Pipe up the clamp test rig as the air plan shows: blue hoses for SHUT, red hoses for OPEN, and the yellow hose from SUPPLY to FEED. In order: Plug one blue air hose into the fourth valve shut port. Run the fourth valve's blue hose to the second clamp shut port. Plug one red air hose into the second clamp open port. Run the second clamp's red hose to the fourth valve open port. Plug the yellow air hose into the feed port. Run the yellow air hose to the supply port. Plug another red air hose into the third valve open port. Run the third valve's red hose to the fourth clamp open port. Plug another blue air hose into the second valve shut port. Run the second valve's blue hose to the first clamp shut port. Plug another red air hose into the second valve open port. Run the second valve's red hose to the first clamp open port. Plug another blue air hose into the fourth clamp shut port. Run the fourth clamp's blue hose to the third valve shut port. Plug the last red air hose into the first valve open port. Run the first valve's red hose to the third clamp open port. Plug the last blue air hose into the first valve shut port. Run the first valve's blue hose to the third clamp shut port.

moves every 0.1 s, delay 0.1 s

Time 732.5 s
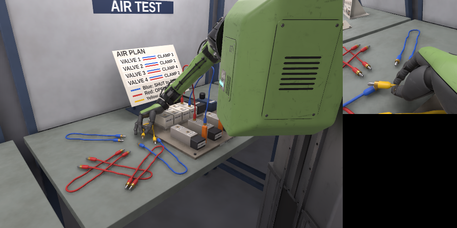C523 R473618479492577437401500513000t520545624i522562626m506534591r486595624e545530486

Rr501485500
Rr501489499
Rr501493498
Rr500495498
Rr500497498
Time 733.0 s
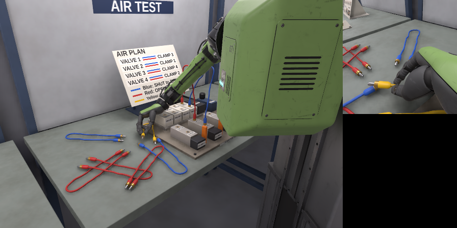C523 R473618479492577437401500513000t520545623i522562627m506534591r488574623e545530486

hold
R500501499
R500504499e501504500
R500504500
hold
R500500500
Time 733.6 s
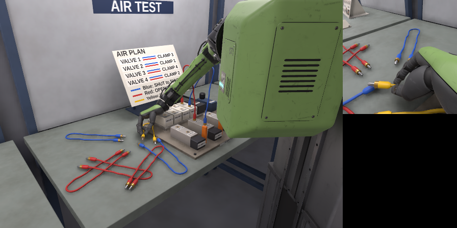C523 R473619479491577437401499513000t520545623i522563627m506534591r488573621e545532485

hold
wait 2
Rr499491501
Rr499492501
Rr500491501
Rr501491499
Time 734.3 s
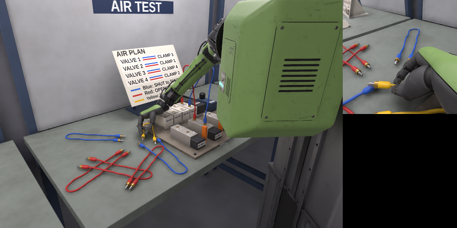C523 R473620479491577437401499513000t520545623i522563627m506534591r487566622e545532485

hold
hold
hold
hold
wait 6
Rr501485493
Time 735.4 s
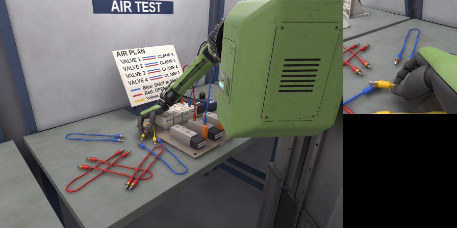C523 R473620478491577437401499513000t520545623i522563627m506534591r488559622e545531485

hold
Rr502486492
Rr502492494
Rr501494494
Ri499494499r500495495
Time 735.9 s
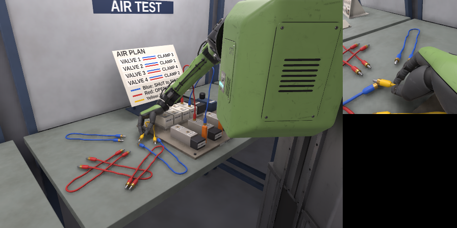C523 R473619478491577437401499513000t520545623i522563627m506533591r489544614e545531485

Rr500496495
Rr501496495
Rr500496495
Rr500495494
hold
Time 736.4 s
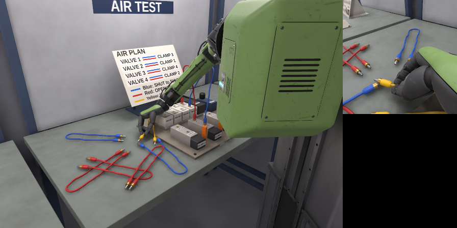C523 R473619478491577437401499513000t520545624i521562627m506533591r490541609e545531485

hold
hold
hold
hold
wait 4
Rt499499500i500492498
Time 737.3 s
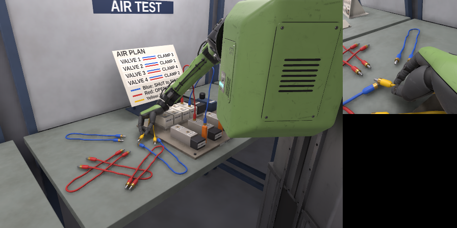C523 R473619479491577437401499513000t520545624i521562627m506533591r490540608e545531485

Rt499497500
Rt500497500
hold
hold
hold
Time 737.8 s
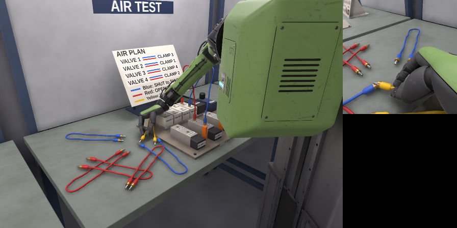C523 R473619478491577437401499513000t519540624i521557626m506532590r490539607e545531485

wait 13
R500499500
R500495500e499495500
R500488500e500489500
R500482499e500482500
R500477499e499479500
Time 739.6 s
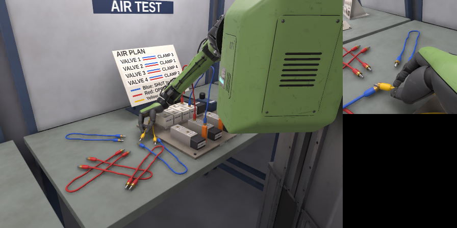C523 R473616479491577437401499513000t519540624i521557626m506532590r490539607e545529485

R501473499e498476501
R501472500e498476501
R501474499e498477500
R501476499e499478500
R501475499e499478500
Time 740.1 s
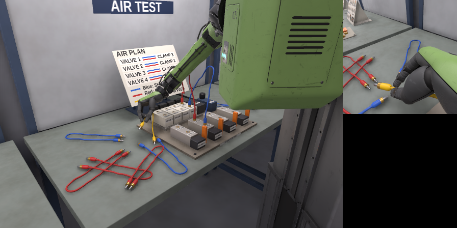C523 R473603479492576436401500512000t519540624i521557626m506532590r490539607e544516486

R501476499e500478500
R501475499e499478500
R502476499e500478500
R501476499e500478500
R501476499e500478500
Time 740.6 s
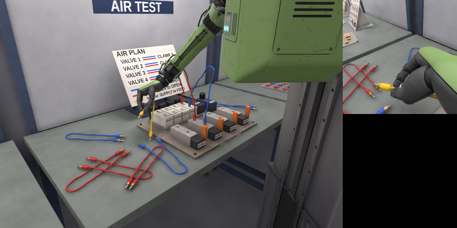C523 R473590479492576436401500512000t519540624i521557626m506532590r490539607e544504486

R501475499e499478500
R501476499e500478500
R501478499e501479500
R502482499e503481499
R501488499
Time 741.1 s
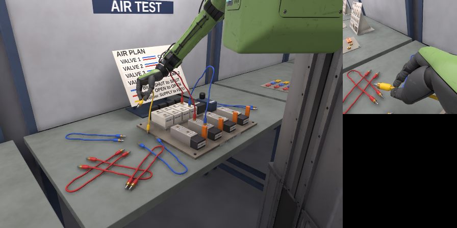C523 R473578479492577436401500512000t519540624i521557626m506532590r490539607e545492486

R500495499
hold
hold
hold
hold
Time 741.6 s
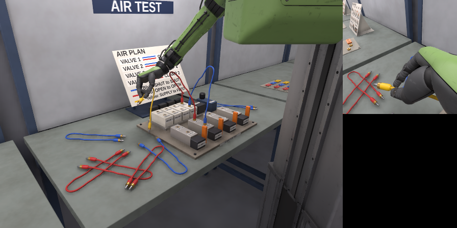C523 R473576479491577437401500513000t519540624i521557626m506532590r490539607e545488485

hold
hold
R500499500
hold
hold
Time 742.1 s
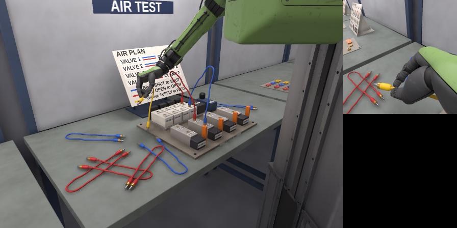C523 R473576479491577437401499513000t519540624i521557626m506532590r490539607e545488485

hold
hold
hold
hold
hold
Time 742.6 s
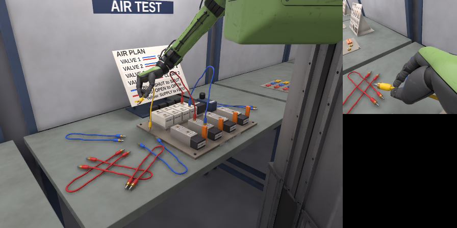C523 R473576479491577437401500513000t519540624i521557626m506532590r490539607e545488485

hold
hold
hold
hold
hold
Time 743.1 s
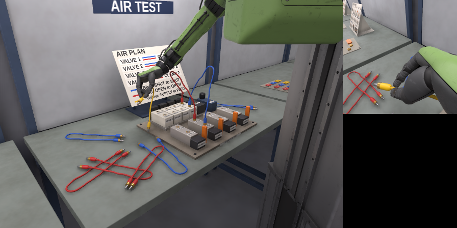C523 R473576479491577437401500513000t519540624i521557626m506532590r490539607e545488485

hold
hold
hold
hold
hold
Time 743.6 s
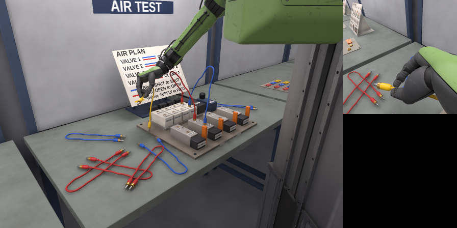C523 R473576479491577437401500513000t519540624i521557626m506532590r490539607e545488485

R500498499501499501500
R499497499501498502500
R499496500501497502500
R498496500501496503500
R497495500502495504500
R498494500502494505500
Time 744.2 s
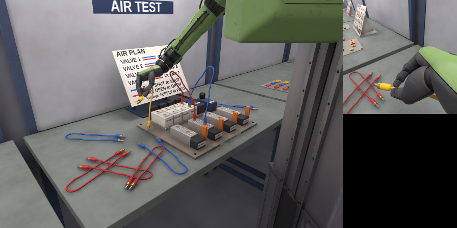C523 R473574479491578438400496508000t519540624i521557626m506532590r490539607e545488485

R498492500502492505500
R497491500502491506500
R496490500503491507500
R497489500503491508500
R497488500503491509500
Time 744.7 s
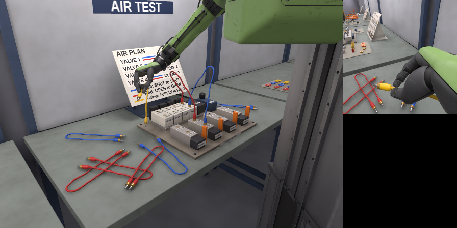C523 R471570479492580440401485494000t519540624i521557626m506532590r490539607e543487486

R497488500503491509500
R497489501504491508500
R498489501504491508500
R497488500503491509500
R497488500503491509500
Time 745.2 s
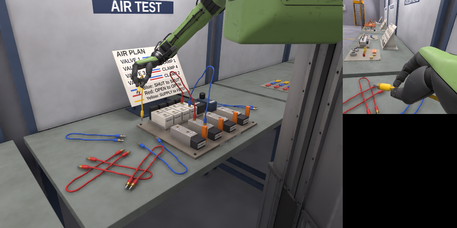C523 R469564479489582444408470475000t519540624i521557626m506532590r490539607e541487486

R497488501504492509500
R497488501504492509500
R497488500504492509500
R497488500504492509500
R497488501504492510500
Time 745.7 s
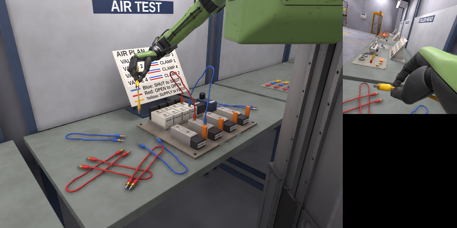C523 R467558480483583447419457459000t519540624i521557626m506532590r490539607e539485486

R497488501504492510500
R498487500504492509500
R498487501503492509500
R497488501504493510500
R497488501504493510500
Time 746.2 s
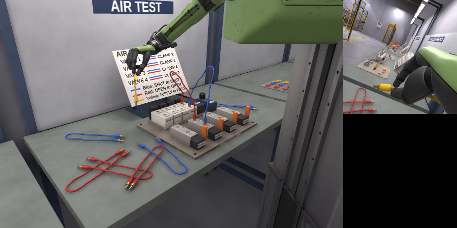C523 R466551481476583450436448444000t519540624i521557626m506532590r490539607e537484486

R497487501504493510500
R496487501504493510500
R496487501505493510500
R497487502505493510500
R497486502505493509500
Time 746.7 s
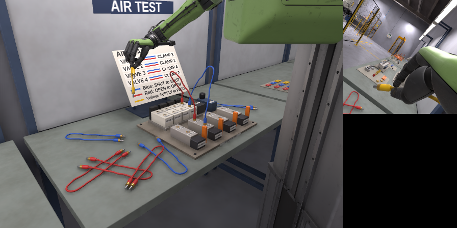C523 R463545482466581453455442432000t519540624i521557626m506532590r490539607e535482487

R496486502505493509500
R496486502505493510500
R496486502505493510500
R495485503505494510500
R495484504506494510500
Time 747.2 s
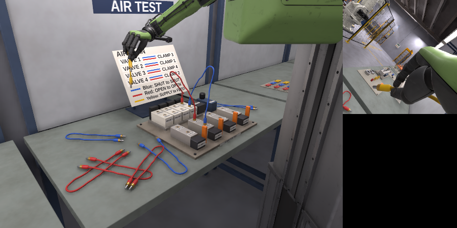C523 R461537484457579455475442422000t519540624i521557626m506532590r490539607e533479487

R495484503506493509500
R494484503506494509500
R493483504507494509500
R494482505507494509500
R493481505507494509500
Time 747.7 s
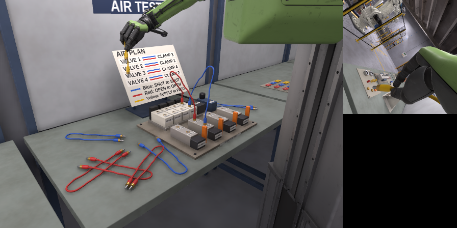C523 R457528486448575459495449414000t519540624i521557626m506532590r490539607e530474487

R492481505508494508500
R491480506509495508500
R490479506509495508500
R489478507509495508500
R489478508510496507500
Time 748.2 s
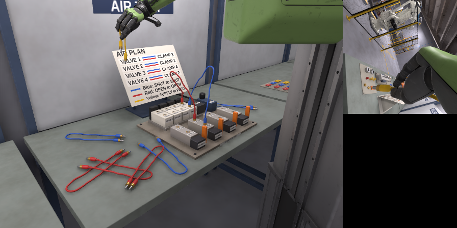C523 R452517490441572464512464408000t519540624i521557626m506532590r490539607e525466486

R489478508510497506500
R489479508510497505500
R489480508509498505500t500501500
R489481507508499504500
R490483507508500504500
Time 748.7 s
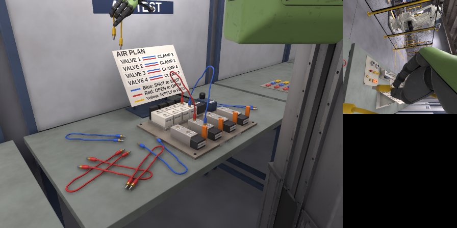C523 R446506495435571473521483404000t519539624i521557626m506532590r490539607e520458484

R491485507507500504500
R492486507507500503500
R492487506506500502500
R493489504505500502500
R494490503504500502500
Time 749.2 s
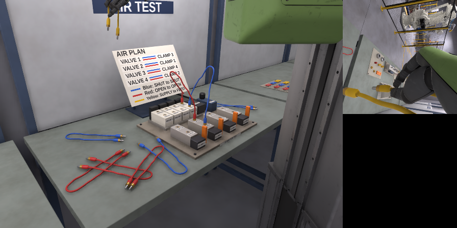C523 R441497499430570482522497403000t519539624i521557626m506532590r490539607e516452482

R495492503504500502500
R496493503503500501500
R497494503503501501500
R497495502
R498497500501500501500
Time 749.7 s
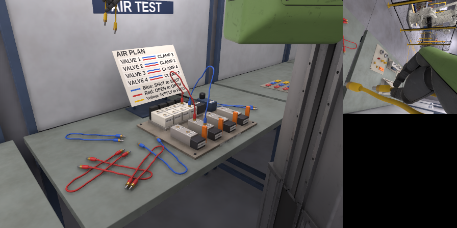C523 R438493501428568487522504402000t519539624i521557626m506532590r490539607e515449481

hold
hold
hold
hold
hold
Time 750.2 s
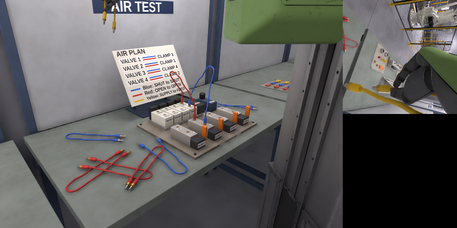C523 R437492501428568487522505402000t519539624i521557626m506532590r490539607e515449481

R501499500
hold
hold
R500500499
hold
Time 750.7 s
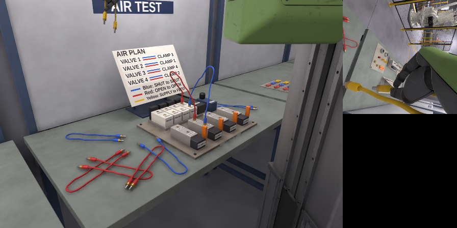C523 R438492501428568487522505402000t519539624i521557626m506532590r490539607e515449481

hold
hold
hold
hold
hold
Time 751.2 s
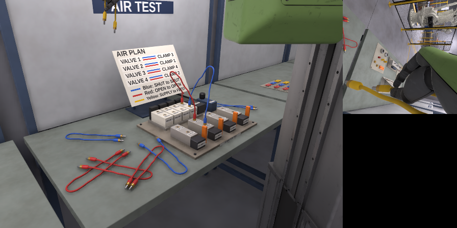C523 R438492501428568487522505403000t519539624i521557626m506532590r490539607e515449481

hold
hold
hold
hold
hold
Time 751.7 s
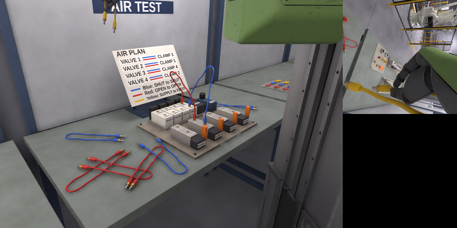C523 R438492501428568487522505403000t519539624i521557626m506532590r490539607e515449481

hold
hold
hold
hold
hold
